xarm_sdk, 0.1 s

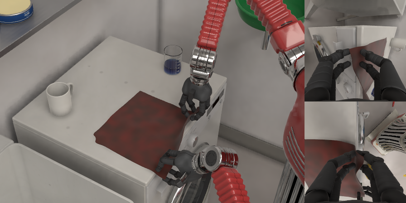R 326 -344 900, 5 -6 -100, -71 70 -8, 0, tips 18 -4 147, 18 6 147, -18 8 148, -18 -7 147. L 468 -167 848, 49 -54 -68, 46 -51 73, 20, tips 18 19 146, 18 -18 147, -18 -19 147, -18 19 146. Camera 745 720 1973, -19 -72 -67, -97 24 1
right.set_servo_cartesian([325.6, -344.3, 899.6, -175.5, -0.2, -135.0])
right.set_gripper_position(0)
right.move_thumb(18.1, -4.0, 146.7)
right.move_index(18.4, 6.2, 147.1)
right.move_middle(-18.4, 7.9, 147.6)
right.move_ring(-18.4, -6.7, 147.1)
left.set_servo_cartesian([467.6, -166.8, 848.2, 133.1, 0.1, 42.2])
left.set_gripper_position(137)
left.move_thumb(18.4, 18.5, 146.2)
left.move_index(18.4, -17.8, 146.7)
left.move_middle(-18.4, -19.2, 146.5)
left.move_ring(-18.4, 19.1, 146.4)

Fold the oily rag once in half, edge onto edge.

right.set_servo_cartesian([325.5, -344.4, 899.6, -175.5, -0.2, -135.0])
right.set_gripper_position(1)
right.move_thumb(18.2, 27.5, 124.8)
right.move_index(18.4, -36.8, 113.9)
right.move_middle(-18.4, -34.4, 114.3)
right.move_ring(-18.4, 36.1, 113.8)
left.set_gripper_position(0)
left.move_thumb(18.4, -0.5, 138.2)
left.move_index(18.4, 10.2, 133.7)
left.move_middle(-18.4, 7.8, 134.5)
left.move_ring(-18.4, -6.9, 134.4)
